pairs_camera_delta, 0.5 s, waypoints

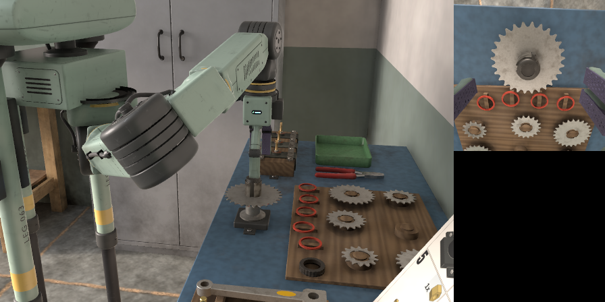R 62 28 928, 0 94 34, 15 -34 93, 119. Base. Camera 459, 0 -94 -34

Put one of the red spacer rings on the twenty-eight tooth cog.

position x=+74 y=-6 z=+4 rotation rx=-0.4 ry=+0.5 rz=+0.5 grip=-62 | base forward=+0 left=+0 turn_left=+0.0
